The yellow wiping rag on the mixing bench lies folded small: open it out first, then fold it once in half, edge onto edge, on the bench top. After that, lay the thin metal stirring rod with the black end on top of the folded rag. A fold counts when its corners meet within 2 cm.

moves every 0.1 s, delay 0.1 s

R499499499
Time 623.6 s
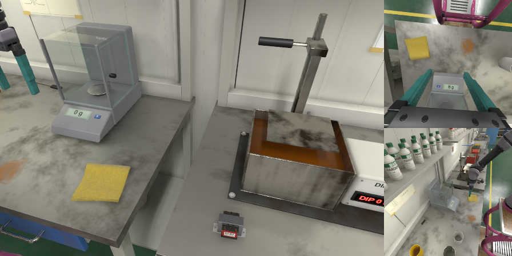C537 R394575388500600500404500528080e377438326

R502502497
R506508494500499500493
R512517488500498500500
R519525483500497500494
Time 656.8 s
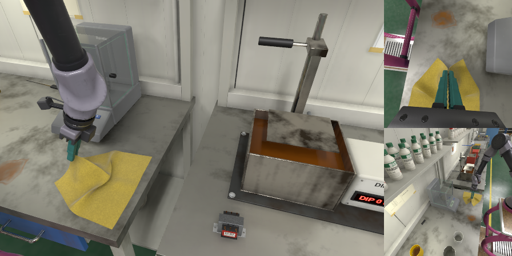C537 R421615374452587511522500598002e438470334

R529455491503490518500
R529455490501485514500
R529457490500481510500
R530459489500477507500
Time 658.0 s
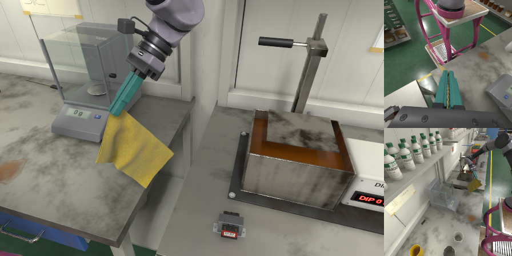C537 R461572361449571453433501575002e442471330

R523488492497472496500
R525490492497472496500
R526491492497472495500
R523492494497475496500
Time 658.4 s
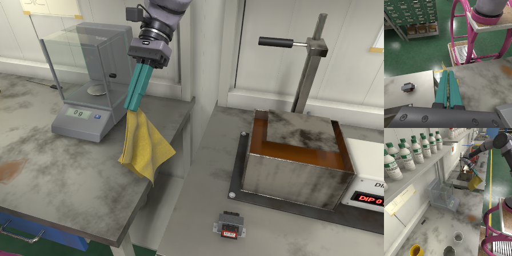C537 R472569357476571434409508542002e437469335

R518493495498480497500
R511495497499488498500
Re500499498
R499499499500498499500
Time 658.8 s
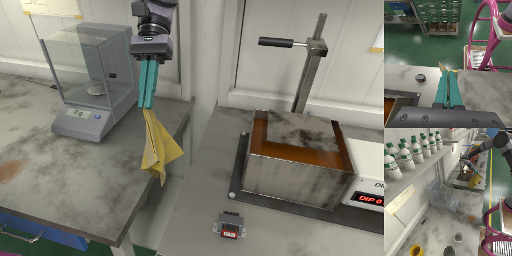C537 R478567356491570430403512523002e435468336

hold
hold
R499499500
hold
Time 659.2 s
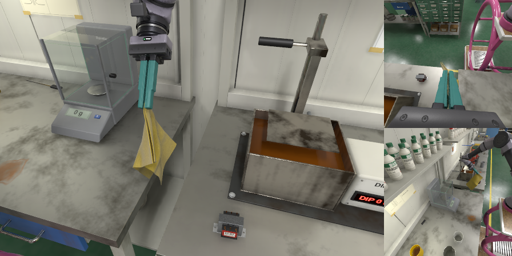C537 R477567356492571430403512522002e435467336

R499502499
R498509499500500499500
R498520499500501497500
R499530500500500496500
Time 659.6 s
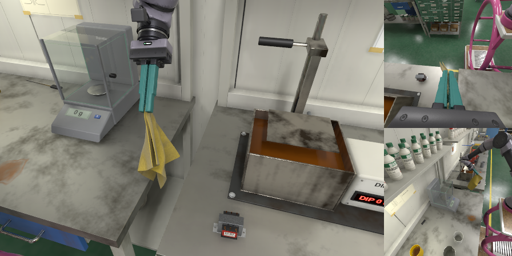C537 R477572356493571429404514523002e436469337

R499537500500500496500
R498540500500500495500e515520507
R498541499501500495500
R499541499501500495500
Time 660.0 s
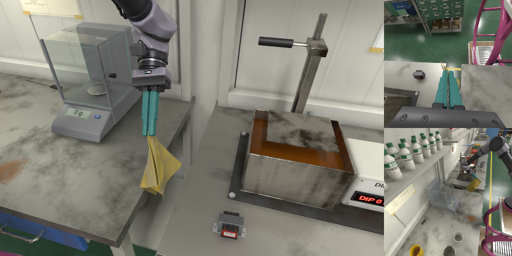C537 R477590356498571429405520523002e442478340

R499540500501500495500
R499540500500500495500
R498540499500501495500
R494539500501501494500e510525509
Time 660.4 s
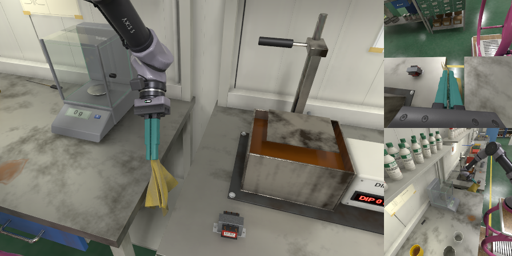C537 R477608356502570429407527524002e446489346

R490535501501502492500
R486531502501504488500
R482528503501506485500
R479525504501507483500
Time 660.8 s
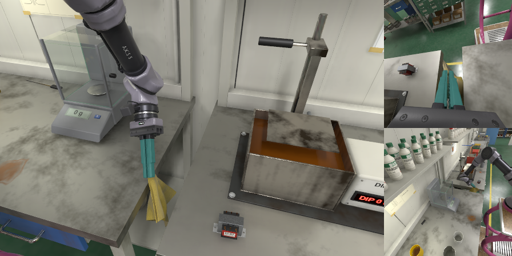C537 R472623357510570429414542529002e447497352

R477522503501507483500
R475518504502507483500e491511517
R473513504503506484500
R473509504505505484500
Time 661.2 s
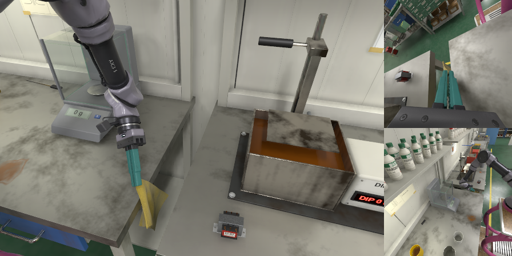C537 R461632359520567429431561538002e442502361

R472505504506505483500
R471502505507505483500
R470501505507505483500
R470500505506505484500e479500517
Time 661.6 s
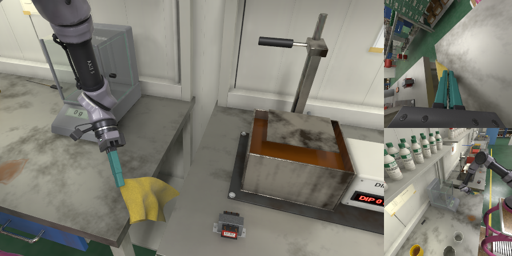C537 R449634361532567433451572549002e433501368

R468500505505504486500e480503517
R466500505504503489500e480503517
R462500505502502494500e480503515
R459499506e482504514
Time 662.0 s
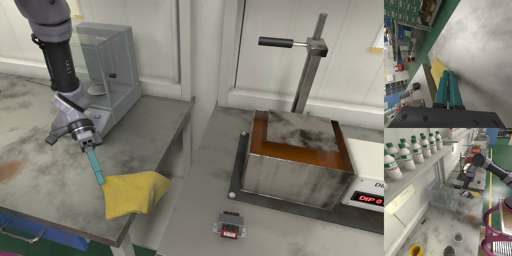C537 R435634364540565435466576555002e425502376

R458499506e482504513
R458500506e482505513
R458500506e482505512
R458499506e481505512
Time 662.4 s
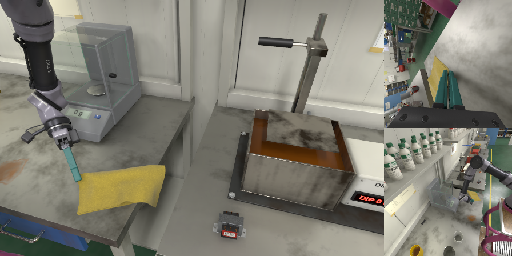C537 R417635367540564435466577555002e417504381

R458499506e480506512
R458499506e481507512
R463499505e482507510
R471500504e486505508
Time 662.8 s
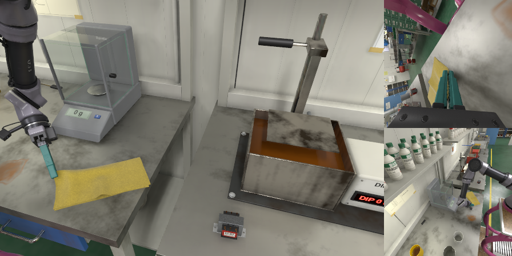C537 R399635370540564435466577554002e408506386

R482499502e491503505
R491499500e496501502
Re500501500
hold
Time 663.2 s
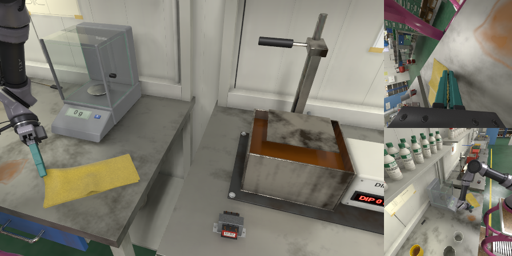C537 R394635371540564435466577555002e406507388

hold
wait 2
R501499499
hold
hold
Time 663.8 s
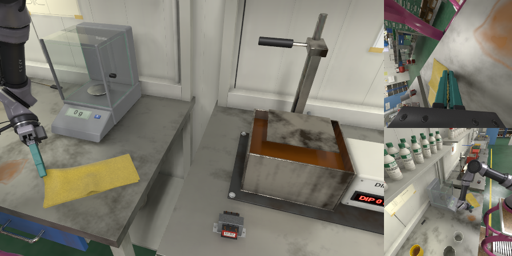C537 R395635371540564435466576555002e406507388

hold
R500498499500500499513
hold
R499499500
hold
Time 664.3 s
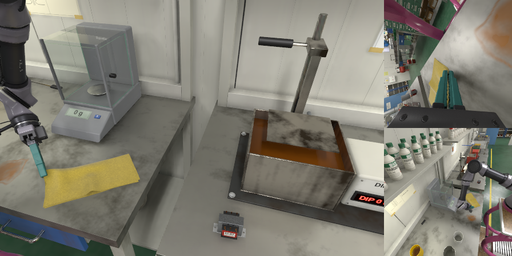C537 R395635371540564435466577555014e406507388

hold
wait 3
R496494505
R491489511
R486485517501500500500
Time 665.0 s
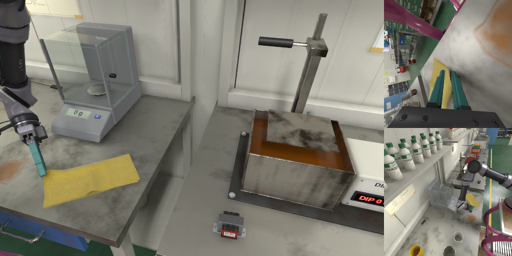C537 R394633373540564435466577555015e404506388

R483483522502501501500
R477484527506503501500e494489498
R470487532511507502500
R465489536513508502500
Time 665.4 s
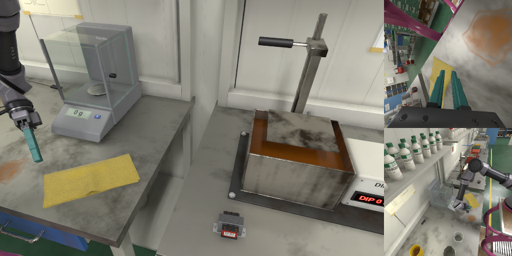C537 R385627383537569438467573561015e401501387

R463489538514509502500
R463489539514509502500e493492499
R464488539514509503500e495494499
R464489539514509503500e493494500
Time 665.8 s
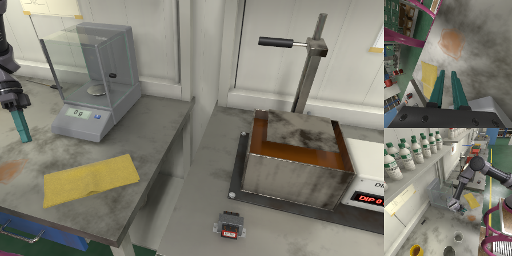C537 R370623401528581449475557578015e397498387

R464489540515509503500e490495500
R466490542515509502500e490497501
R468491545515509502500
R472493547516510503500
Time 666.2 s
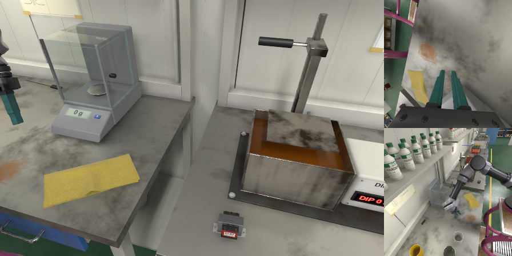C537 R355618419519592465485538591015e391496388

R475495549516510503497
R480497551514510504500e493509505
R483499552513510504500e495514507
R489501553512510504497e495517508
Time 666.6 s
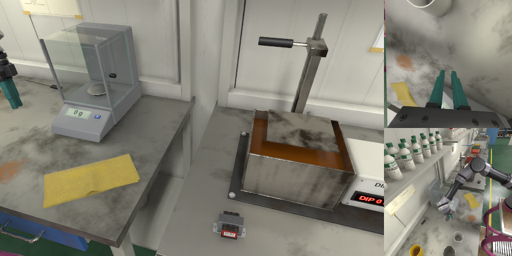C537 R345617442510598483498517598012e387500390

R492502553512510504496e494519508
R496504554512510504500e494521509
R499506554512510504500e494524509
R502507554511509504500e493527509
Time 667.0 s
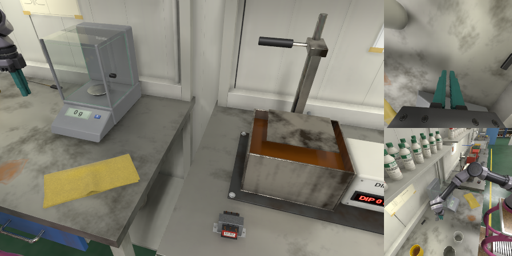C537 R342618465503600499513501599007e384509394

R503507554511509503500e490529509
R503507554511510503500e488531509
R503507554512510504493e485534508
R503506552511509503500e482536507
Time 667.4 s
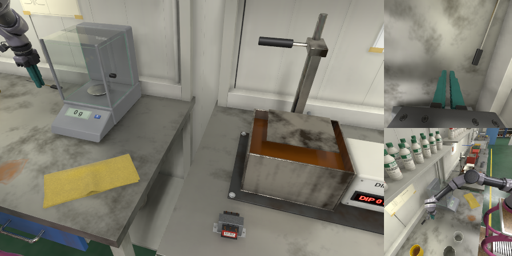C537 R343622489499599514528487595007e378523398

R503505547510508502500
R502504535508506502500
R502503522506503501500
R501501511
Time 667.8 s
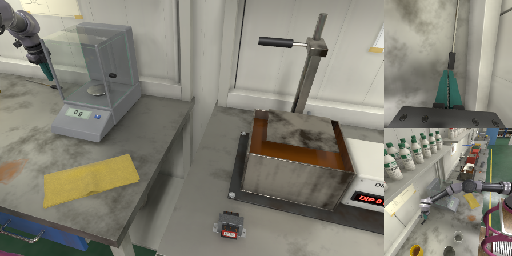C537 R344624507497597526539477589000e370537400

R500500503501501500500
hold
hold
hold
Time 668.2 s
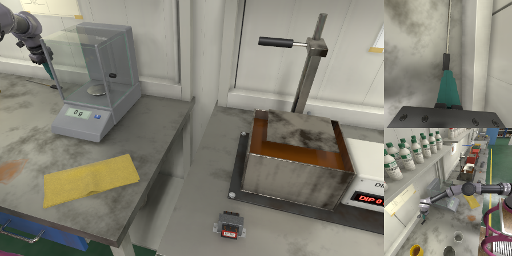C537 R344625509498596528540476588000e369538400

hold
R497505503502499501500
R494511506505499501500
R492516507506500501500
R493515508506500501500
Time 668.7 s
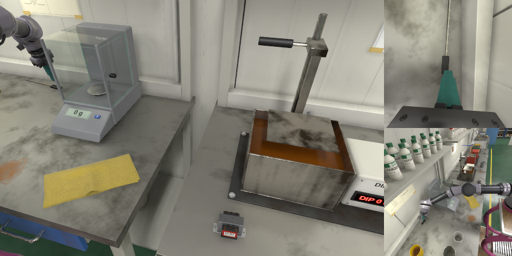C537 R342629511496594533540471587000e369541400

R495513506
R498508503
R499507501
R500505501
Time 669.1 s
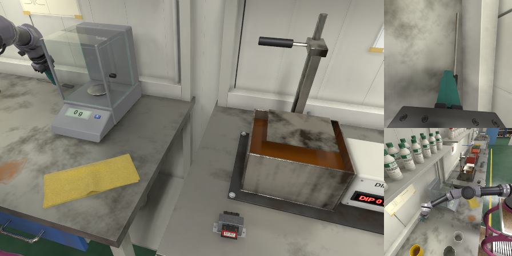C537 R341634513496593535540469586000e366547400

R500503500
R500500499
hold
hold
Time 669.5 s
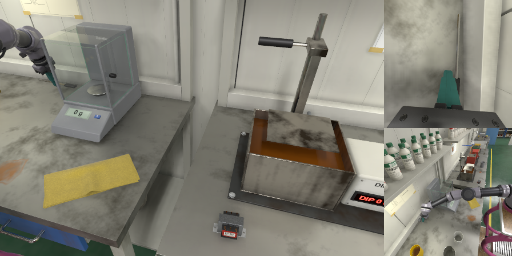C537 R341635514496593536540469586000e365548400

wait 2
R506493502502500495500
R512489505505500490500
R517490507506500487500
R521495507505500486500
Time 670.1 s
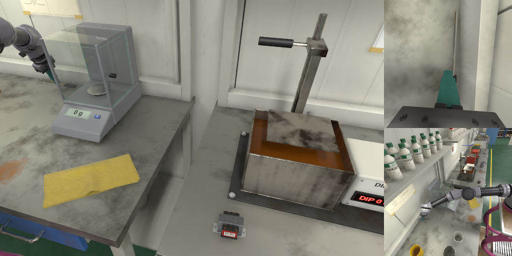C537 R345633515505592540536461585000e364544400

R517500506504500489500
R512503505503500493500
R507506503
R503505501
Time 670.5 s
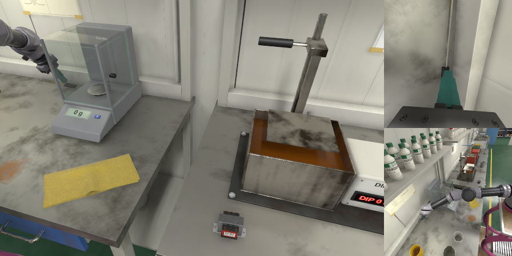C537 R352634518517588544530453583000e362548400

R501503500
hold
hold
hold
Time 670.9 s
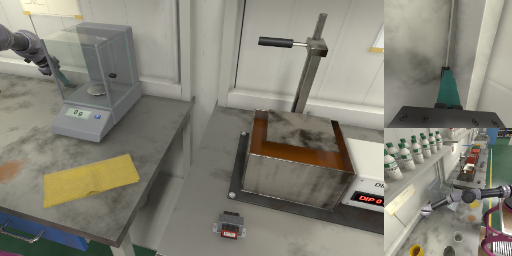C537 R352635518517588544530453583000e361549400

R499499495
R496499489
R494500481
R492500474
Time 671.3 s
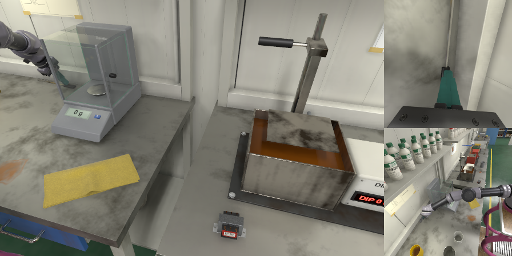C537 R351635516518588544530452583000e364541400

R491501470
R491501469500500500500
R491502469
R490501469
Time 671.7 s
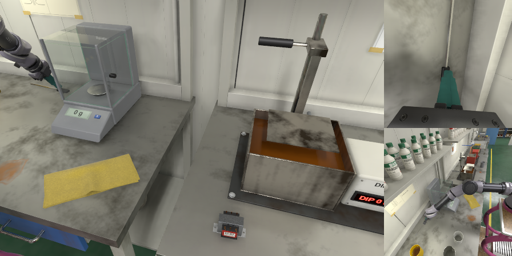C537 R347635503518587545530451582000e366524399

R490501469
R490501470
R491501473499500499500
R492501478
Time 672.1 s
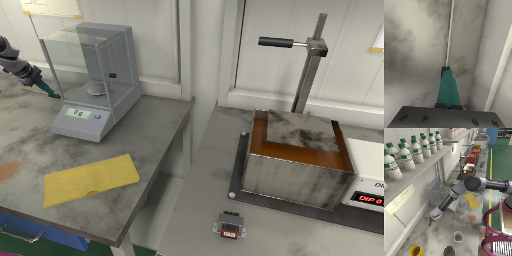C537 R343635491518587545530451582000e363514397

R496501486
R498501493
hold
hold
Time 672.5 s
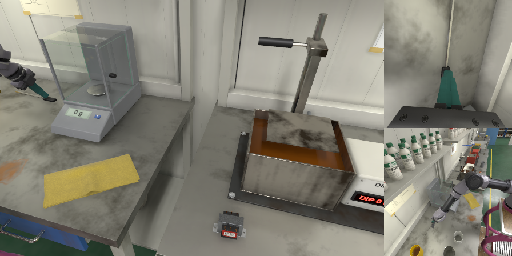C537 R342635486518587545530452582000e362511396

hold
R497493499496500501513
R492488500492500503524
R487486504487500506500
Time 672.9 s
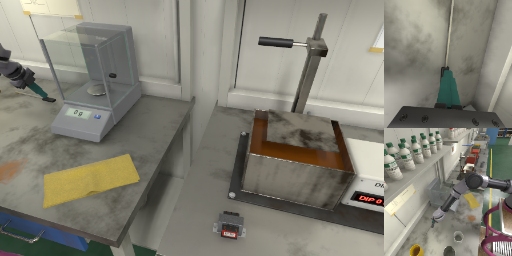C537 R340633486517590540531457585000e364511396

R481490505483500507530
R478494506481500508500
R475498506480500509507
R479504506484500508500
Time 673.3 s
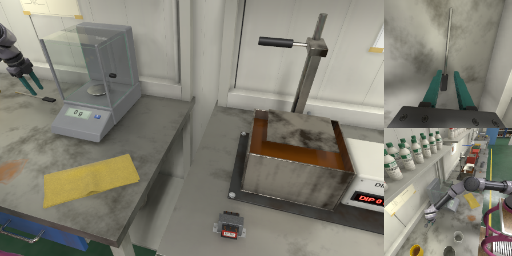C537 R331631489505599513534486593032e364528399

R484509504489500506500
R490512502
R495513501499499501500
R499512500
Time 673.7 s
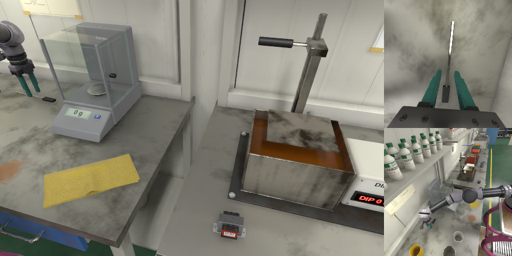C537 R326636490499600503534498594032e355545400

R500510500
R500504500
hold
R500500499
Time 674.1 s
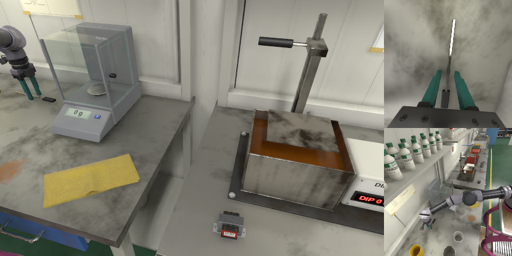C537 R326639491499600503534498594032e354547399

hold
R500500499500501500468
hold
R500499500
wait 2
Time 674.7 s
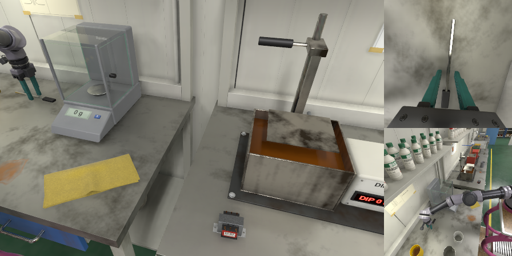C537 R326639491499600503535498594007e353548399

hold
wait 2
R500490499
R500481499501499500500
R500476499502499500500
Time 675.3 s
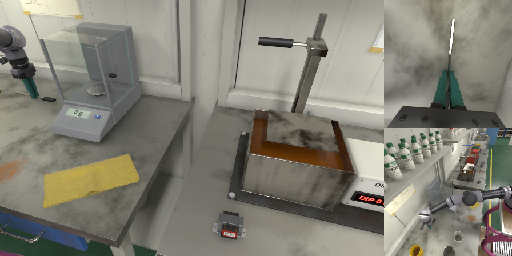C537 R326636491499600503535497594005e355544400

R500480499
R499487499
hold
hold
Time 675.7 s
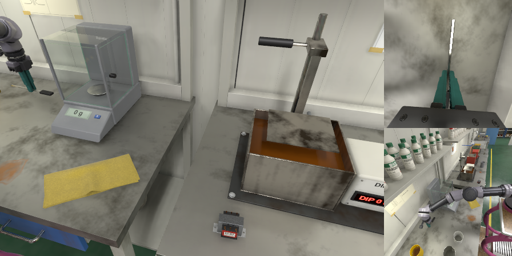C537 R326630491499600505534496594005e357538400

hold
R502496491
R505493482e527469500
R509488470
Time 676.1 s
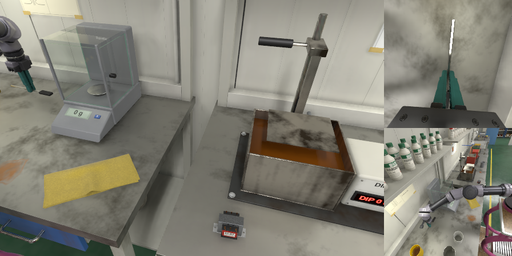C537 R327629487499600505534496594005e362531400

R511486459
R513483453500499500500
R514483450
R514483449499499500500e529455483
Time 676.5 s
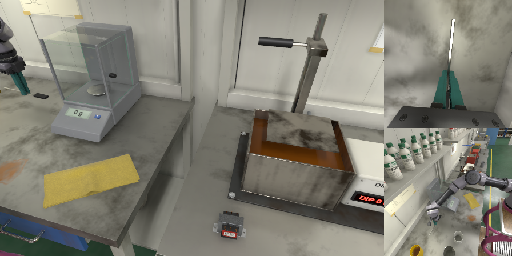C537 R332623468499600506533495594005e377508395

R514484450
R515485450499499500500
R516485450499499500500
R520487451499499500500e521467478
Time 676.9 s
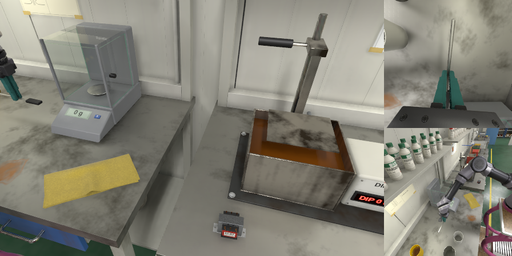C537 R339617447499600506532495595005e386490386

R524489453499498500500
R528493455499496500500
R530496457499495500500
R534499460499492500500e524482479
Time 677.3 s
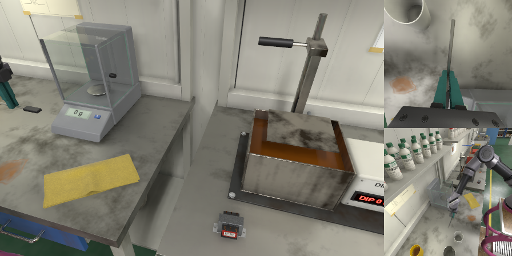C537 R351614427498600505527496596005e395478376

R537501462500490500500e527486479
R540504465500490500500e527490481
R541506468499490499500e526493482
R542508470499490499500
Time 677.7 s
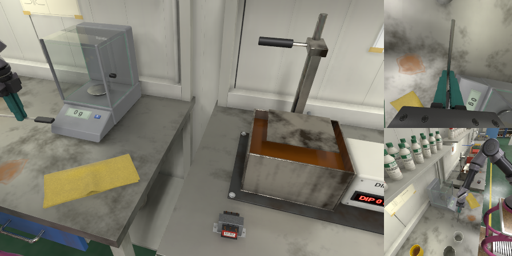C537 R368616412498600504512496599005e407473367

R543508472500490500500
R544509472500490500500
R543509472500490500500e528500482
R543509472500490499500e529502481
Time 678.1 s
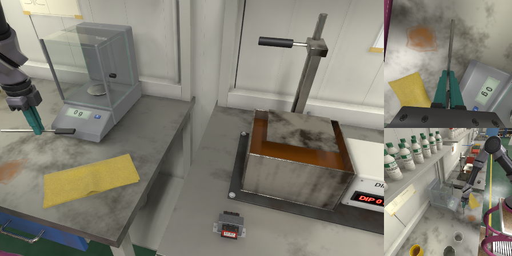C537 R387620400497600504497496600005e418472359

R544509471500490499500e527502480
R543509472499490500500e525502479
R543508472499490500500e526503478
R543508472500490499500e527504477
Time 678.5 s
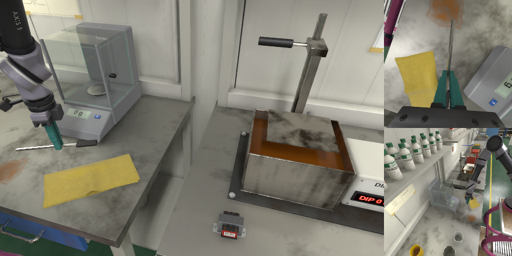C537 R406625387496600503481496598005e430473350

R543509472500490499500e526505475
R541508473500491500500
R537507476500492500500
R528505481500493499500
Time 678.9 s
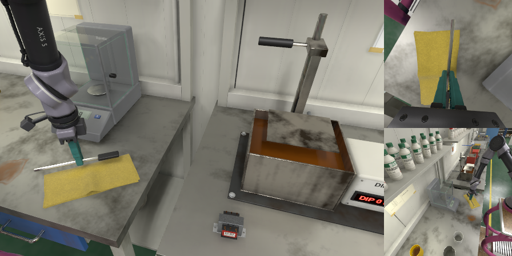C537 R424629376496600503468496595005e441476339

R518503488500495499500
R508500494
hold
hold
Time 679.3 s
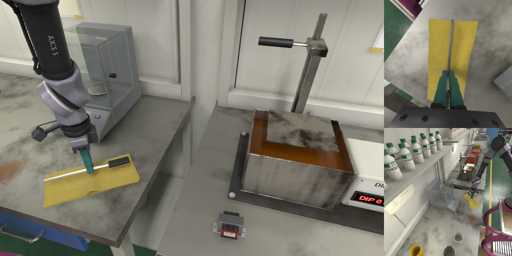C537 R429630372496600503464496593005e443476336

hold
R499499500
hold
hold
R498498500
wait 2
